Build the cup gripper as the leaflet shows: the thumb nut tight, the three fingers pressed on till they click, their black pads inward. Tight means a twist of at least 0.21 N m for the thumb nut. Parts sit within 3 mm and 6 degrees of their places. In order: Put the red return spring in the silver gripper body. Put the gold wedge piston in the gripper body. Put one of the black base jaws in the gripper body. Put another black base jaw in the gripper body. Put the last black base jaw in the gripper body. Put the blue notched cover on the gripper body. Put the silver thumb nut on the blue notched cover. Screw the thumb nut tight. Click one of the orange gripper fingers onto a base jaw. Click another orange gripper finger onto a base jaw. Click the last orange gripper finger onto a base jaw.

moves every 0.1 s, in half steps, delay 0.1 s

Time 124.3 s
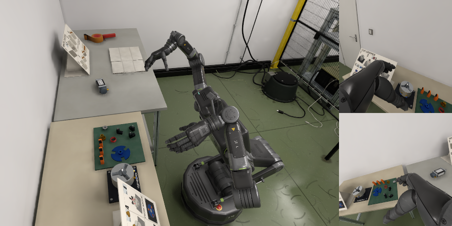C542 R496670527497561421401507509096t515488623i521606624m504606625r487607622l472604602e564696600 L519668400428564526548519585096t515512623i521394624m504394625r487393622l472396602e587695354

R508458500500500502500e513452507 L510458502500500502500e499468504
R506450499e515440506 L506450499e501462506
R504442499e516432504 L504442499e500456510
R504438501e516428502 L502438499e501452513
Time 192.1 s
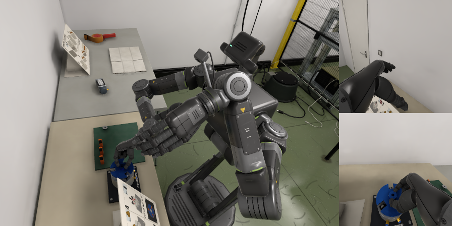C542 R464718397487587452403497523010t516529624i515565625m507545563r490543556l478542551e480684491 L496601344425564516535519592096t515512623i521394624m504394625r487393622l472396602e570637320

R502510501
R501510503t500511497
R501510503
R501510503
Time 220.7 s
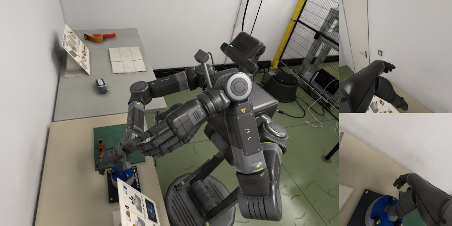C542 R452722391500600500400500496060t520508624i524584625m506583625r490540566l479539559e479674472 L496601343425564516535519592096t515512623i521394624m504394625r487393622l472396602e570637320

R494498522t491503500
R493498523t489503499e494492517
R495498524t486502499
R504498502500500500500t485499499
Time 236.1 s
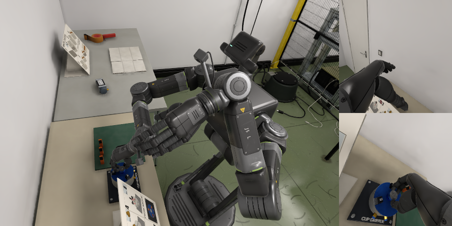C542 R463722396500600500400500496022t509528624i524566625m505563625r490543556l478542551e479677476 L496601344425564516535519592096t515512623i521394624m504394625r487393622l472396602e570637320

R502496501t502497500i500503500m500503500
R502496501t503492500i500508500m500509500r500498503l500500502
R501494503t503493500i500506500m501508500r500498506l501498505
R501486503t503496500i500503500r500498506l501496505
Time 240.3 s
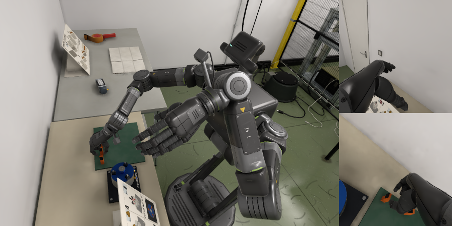C542 R432732423500600500403500474015t515526624i515568626m506544574r490540566l479539559e480678505 L496601344425564515535519592096t515512623i521394624m504394625r487393622l472396602e570637320

R503526499498504499500
R503542499498506499500
R500544500
R501532503e501508494
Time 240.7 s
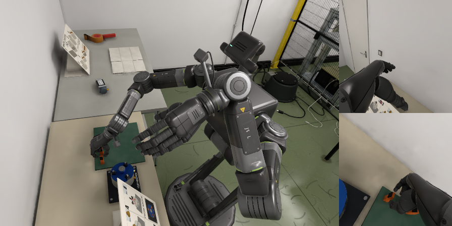C542 R432738423501600500403500477015t515525624i515568625m506544574r490540566l479539559e480680505 L496601344425564515535519592096t515512623i521394624m504394625r487393622l472396602e570637320

hold
hold
hold
hold
Rt500505500i500494500
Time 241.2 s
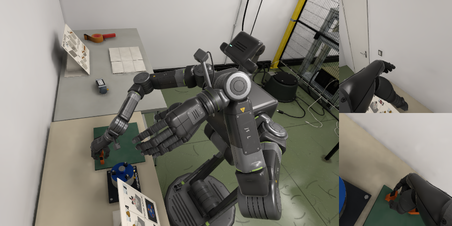C542 R432741423500600500403500477015t515525624i515568625m506544574r490540566l479539559e480681504 L496601344425564515535519592096t515512623i521394624m504394625r487393622l472396602e570637320

Rt500511500i501489500
Rt500503500i500496499
Rt501508498i501492497m500500498r500500498l500500498
Rt500501499i500497499m499500500r500501500l501500500
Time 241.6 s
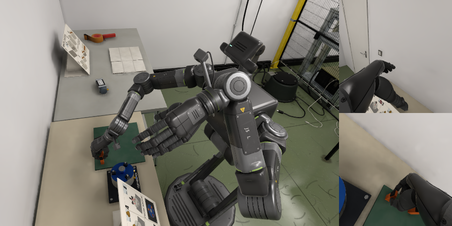C542 R432741423500600500403500477006t515531624i516561625m506544574r490540566l479539559e480681504 L496601344425564516535519592096t515512623i521394624m504394625r487393622l472396602e570637320

Rt501506499i501493499m500500499r500500499l500500499
Rt501509498i502489498m500500497r500500497l500501498
Rt501511497i502489497r500500497l501500497
R502494501m500500497r500500497l501501497
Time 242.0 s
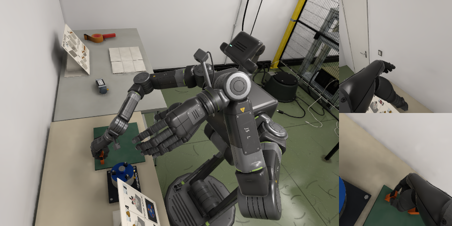C542 R432741423500600500403500477004t515532624i516559625m506544572r490540563l479539557e480681504 L496601344425564516535519592096t515512623i521394624m504394625r487393622l472396602e570637320

R502486501t501511497i501489497m500500497r500500497l501501498
R503472499499502502500m500500497l500500498
R508456497499506502500m500500497r500500497l500500498
R520438490499512502500
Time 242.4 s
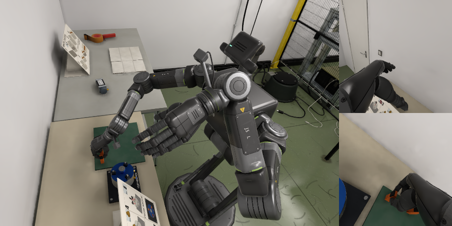C542 R432738423500600499403500478004t515532624i516558626m506544568r490540560l479540554e480680504 L496601344425564516535519592096t515512623i521394624m504394625r487393622l472396602e570637320

R541418480500520500500i502489496m500500497r500501497l500501498
R560410467502526501500
R573410460502528501500e486472446
R582418455501528503500m500501498r499501499l500501499
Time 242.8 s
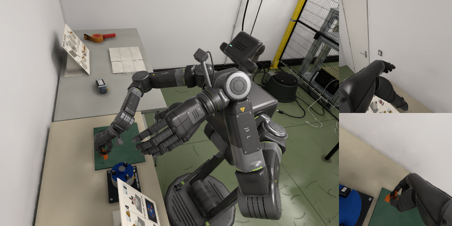C542 R440723418499600499400499491004t515532624i516558626m506544565r490541557l479541552e478677501 L496601344425564515535519592096t515512623i521394624m504394625r487393622l472396602e570637320

R585422453501530503500
R591434451500534500500e495480409
R593448450500536500500m500500499r500502499e498464403
R581474457502532501500e501458411
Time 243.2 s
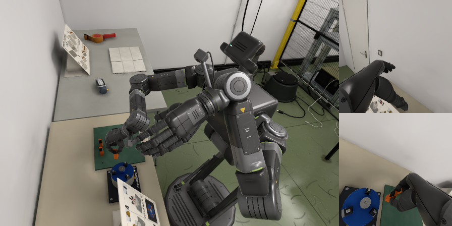C542 R456709409497600499401497512004t515532624i516558625m507545563r490542556l478542551e477673488 L496601344425564515535519592096t515512623i521394624m504394625r487393622l472396602e570637320

R554504471501524503500e503470439
R526522488502516501500e503486466
R510516498e502496487
Re500496496
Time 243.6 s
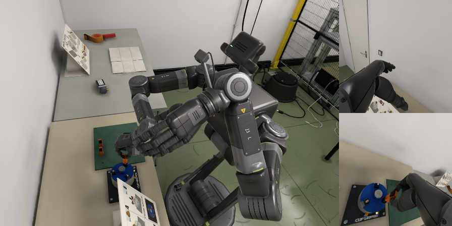C542 R466710404496600500404496527004t515532624i516558625m507545563r490543556l478542551e477667475 L496601344425564516535519592096t515512623i521394624m504394625r487393622l472396602e570637320

hold
hold
R501498503
R500498504498502499500
R497500505e497490505
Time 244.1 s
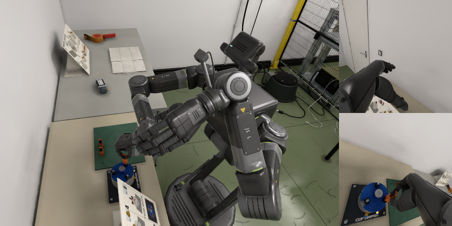C542 R466710404496600500404496527004t515532624i516558625m507545563r490543556l478542551e477666475 L496601344425564516535519592096t515512623i521394624m504394625r487393622l472396602e569637320

R497504505e497488505
R498508504e498492504
R501512503e499498502
R503512504e500500500
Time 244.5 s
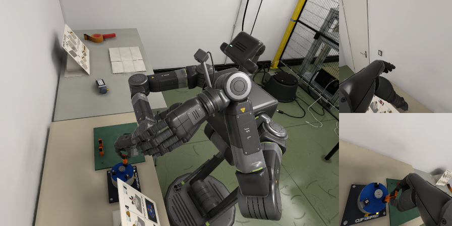C542 R465712405497600500404497528004t515532624i516558625m507545563r490543556l478542551e477665475 L496601344425564516535519592096t515512623i521394624m504394625r487393622l472396602e570637320

R501508503e500498500
hold
R501500503
hold
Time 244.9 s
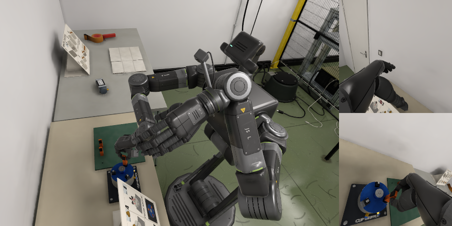C542 R465713405497600500404497528004t515532624i516558625m507545563r490543556l478542551e477665475 L496601344425564516535519592096t515512623i521394624m504394625r487393622l472396602e570637320

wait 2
R501508503t502516495i502484494
R501516503t502519493i503482492e500496500
R501520503t503520493i504481492e499490497
R501524503e499490497
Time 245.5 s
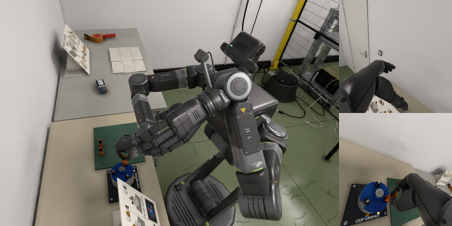C542 R465714404496600499404497528004t515533624i516558625m507545563r490543556l478542551e477664475 L496601344425564516535519592096t515512623i521394624m504394625r487393622l472396602e570637320

R501526503t502519494i503480492
hold
R499524502
hold
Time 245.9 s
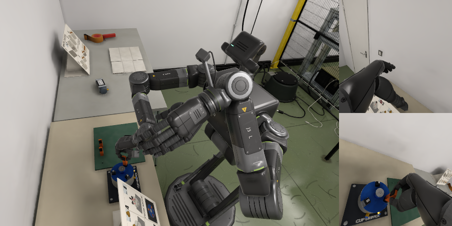C542 R465714405496600499404496528003t516533624i519558625m507545563r490543556l478542551e476662475 L497601344425564515535519592096t515512623i521394624m504394625r487393622l472396602e570637320

R499516502
R499508502e499492502
R499500502e498480499
R501494503e498476499
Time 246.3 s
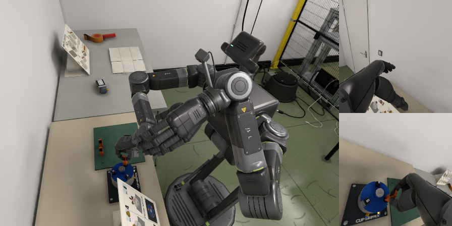C542 R465714405496600499404497528003t516533624i519558625m507545563r490543556l478542551e476662475 L496601344425564516535519592096t515512623i521394624m504394625r487393622l472396602e570637320

R501494503e499486502
Re500492500
hold
hold
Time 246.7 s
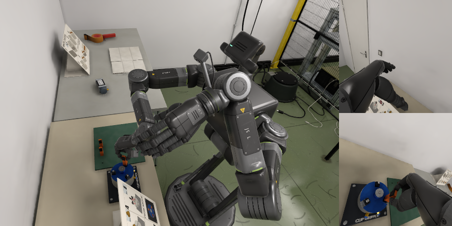C542 R465714405497600500404497528004t516532624i519557625m507545563r490543556l478542551e476658475 L496601344425564516535519592096t515512623i521394624m504394625r487393622l472396602e570637320

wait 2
R502498501t500515495i500485494
Rt500505499i499495499
Rt500499500i501500500
R501496503t501499500i501501500e499486502
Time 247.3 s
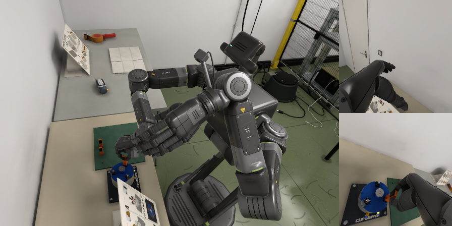C542 R465714404497600500404497528005t516532624i517559626m507545563r490543556l478542551e476658475 L496601344425564516535519592096t515512623i521394624m504394625r487393622l472396602e570637320

Rt501498500i501502500e500478500
R499492502t500498500i500502500
R501476503t500495500i500506500m500500502r500499501l500499501e499474502
R497458505500498500500t499494500i498507500m500499506r500500503l500500503e499454506
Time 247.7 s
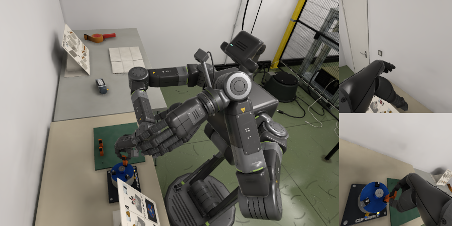C542 R465713405497600500404497528009t516529625i519561626m507545563r490543556l478542551e476655475 L496601344425564516535519592096t515512623i521394624m504394625r487393622l472396602e570636320

R481442524498490499500t499496500m500498507r500499504l500499504e497440534
R463438544498480499500t499499500i497503500m500499507r500498507e494444571
R443466570501474498500m500500505l501497504
R431496582501474498500m500500502r500500503l501498503
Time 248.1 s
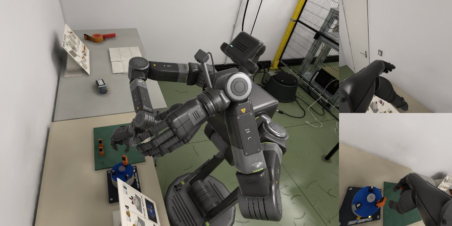C542 R461703410497600499402497519016t515524625i516568626m507543571r490541562l478540555e476646481 L496601344425564516535519592096t515512623i521394624m504394625r487393622l472396602e570637320

R427524587501474498500m500500502r500500502l501499503
R428536585499476497500r500500502
R429544581500476500500m500500502
R430550579500478500500r500499501l500500501
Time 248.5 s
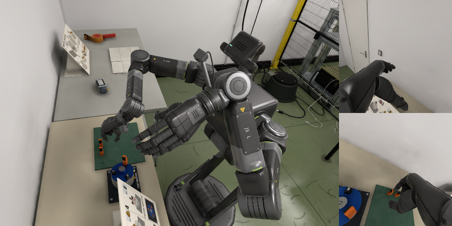C542 R446707426499600499400499503016t515525625i515568626m507543573r490541565l479539559e476648502 L496601344425564516535519592096t515512623i521394624m504394625r487393622l472396602e570637320

R433556579500478500500
R436560576500478500500
R439566570500478500500
R446572565500478500500
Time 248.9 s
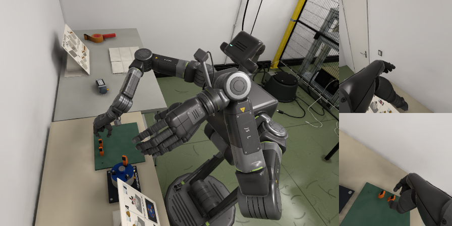C542 R433719441499600499401499487016t515525625i515568626m507543574r490540566l479539559e479654518 L496601344425564516535519592096t515512623i521394624m504394625r487393622l472396602e570637320

R458568549500480500500e513520528
R473558532500484500500
R489534514
hold
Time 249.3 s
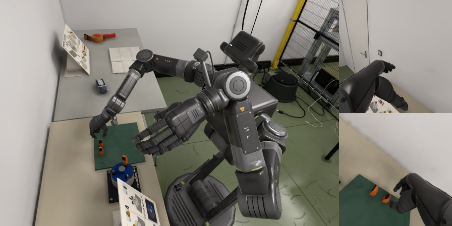C542 R425732449500600500403500475016t515525625i515568626m507543574r490540566l479539559e482658524 L495601344425564515535519592096t515512623i521394624m504394625r487393622l472396602e570637320

hold
R503496499
hold
hold
R501516498
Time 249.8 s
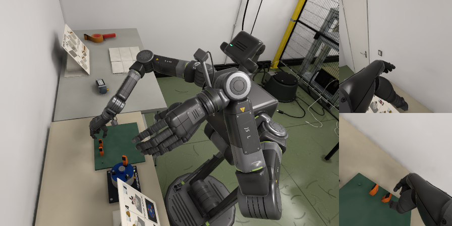C542 R425733450500600500403500475016t515525625i515568626m507543574r490540566l479539559e482659524 L496601344425564515535519592096t515512623i521394624m504394625r487393622l472396602e570637320

R501536498500502500500
R503544499
R502538501
R502522501
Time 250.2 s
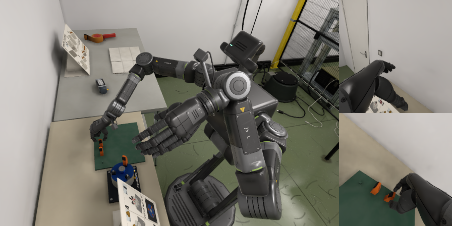C542 R425739449500600500403500475016t515525625i515568626m507543574r490540566l479539559e482662523 L496601344425564515535519592096t515512623i521394624m504394625r487393622l472396602e570637320

hold
hold
R503498499
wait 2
Rt500504500i500495500
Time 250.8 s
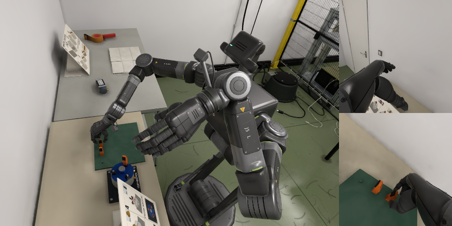C542 R425741449500600500403500475016t515525625i515568626m507543574r490540566l479539559e481663522 L496601344425564515535519592096t515512623i521394624m504394625r487393622l472396602e570637320

Rt500509500i500493500
Rt500511500i500493500
Rt500505500i501493500
Rt500502499i500497499
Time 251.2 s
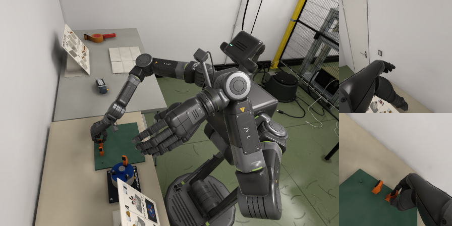C542 R425741449500600500403500475004t515533625i515562626m507543574r490540566l479539559e481663522 L496601344425564515535519592096t515512623i521394624m504394625r487393622l472396602e570637320

Rt500504498i501493497m500500499
R502496501t501510497i501490496m500500497r500500497l501501498
R502490501t501512496i502489496
R502480501m500500497r500500497l501500497
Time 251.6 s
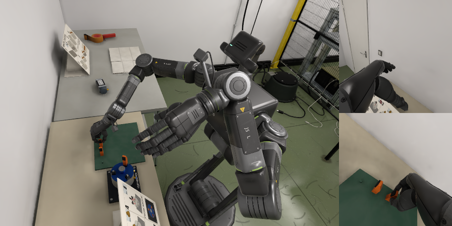C542 R425741449500600500403500475003t515533624i516559625m507543573r490540564l479539558e481663522 L496601344425564515535519592096t515512623i521394624m504394625r487393622l472396602e570637320

R503464499500498500500i502489497m500500497r500500497l500500498
R504450495500492500500m500500497r500500497l500500498
R512430479500474500500m500500497r500500497l500500498e503464512
R521416461500456500500e502458510
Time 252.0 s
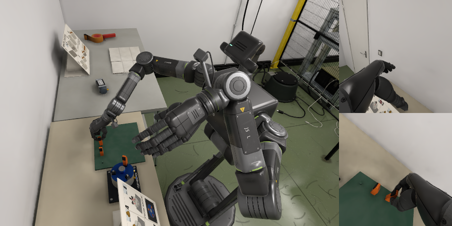C542 R425734449500600500404500472003t515534624i516560626m507543569r490540561l479540555e482661523 L496601344425564515535519592096t515512623i521394624m504394625r487393622l472396602e570637320

R532414440499444502500m500500497r500501497l500501498e499458502
R540422426499440502500
R547434414500436500500t502511497m500500497r500501498l500501498
R549442408500436500500
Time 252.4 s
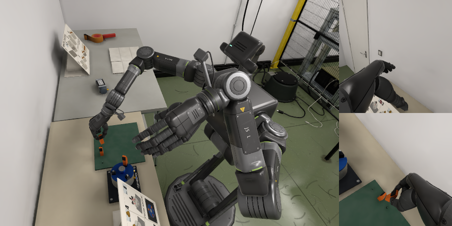C542 R431719437499600499421499439003t515534624i516559626m507544566r490541558l479540553e482654524 L496601344425564515535519592096t515512623i521394624m504394625r487393622l472396602e569637320

R550450406499436502500m500501498r500501498l500501498
R552454403497434501500
R552460403498434499500e481494435
R554468404498434499500m500501499r499502499e481502429
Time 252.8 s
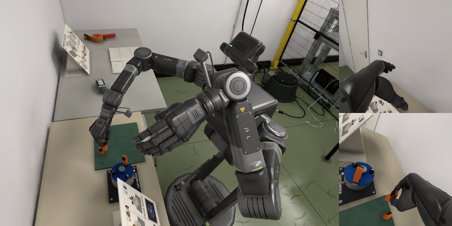C542 R441710418500600499454499411003t515533624i516559626m507544564r490542556l478541551e479651515 L496601344425564515535519592096t515512623i521394624m504394625r487393622l472396602e569637320

R552476407497434501500e484508423
R548484410497434501500
R543496421497436501500
R537512433498440499500
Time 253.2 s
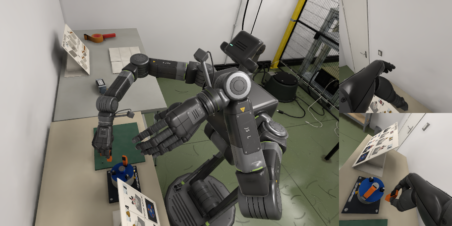C542 R450706400500600498496498400004t515533624i516559626m507545563r490543556l478542551e475652500 L496601344425564515535519592096t515512623i521394624m504394625r487393622l472396602e570636320

R526522457498454499500
R513526478498470499500
R506518496499484502500
R504506502
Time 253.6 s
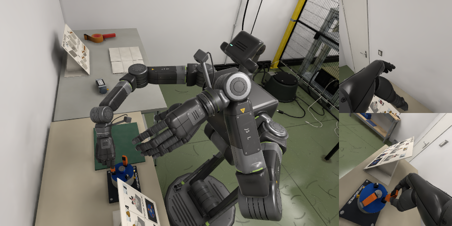C542 R454710392502600497524497403004t515533624i516559626m507545563r490543556l478542551e475658488 L496601344425564516535519592096t515512623i521394624m504394625r487393622l472396602e570637320

hold
hold
hold
R499498502498502499500
R497500505495504497500
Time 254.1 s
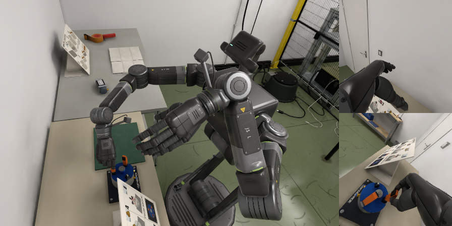C542 R455711392501600497526497403004t515533624i516559626m507545563r490543556l478542551e475659487 L496601344425564516535519592096t515512623i521394624m504394625r487393622l472396602e570636320

R499502506493504496500
R502506505
R501508503
R501510503
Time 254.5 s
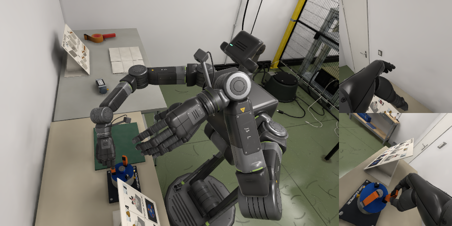C542 R454712393503600494524493403004t515533624i516559626m507545563r490543556l478542551e475661489 L496601344425564516535519592096t515512623i521394624m504394625r487393622l472396602e570637320

R502510501
R502506501
R502502501
hold
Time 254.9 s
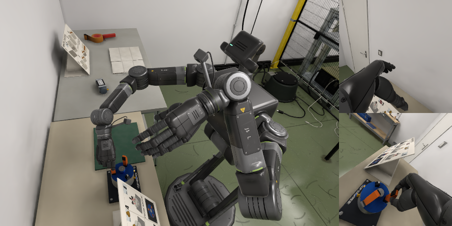C542 R454714393503600494524493403004t515533624i516559626m507545563r490543556l478542551e475662489 L496601344425564516535519592096t515512623i521394624m504394625r487393622l472396602e570637320

hold
R502506501t502513496i502486495
R502514501t503518494i503481493
R501518503t503519493i503481492
R501522503i503481492
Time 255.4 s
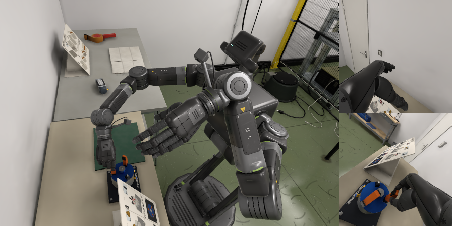C542 R454714392503600493524493403003t516534624i516559626m507545563r490543556l478542551e475663489 L496601344425564516535519592096t515512623i521394624m504394625r487393622l472396602e570636320

R501524503
R501524503
hold
Rt501518494i503481492
